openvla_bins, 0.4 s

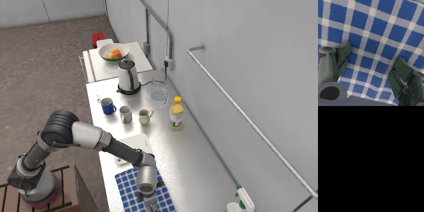R -49 474 1040, 0 71 70, 37 65 -66, 85. Camera 1981, 0 -71 -70

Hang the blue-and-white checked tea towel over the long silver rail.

128 127 127 128 128 128 159
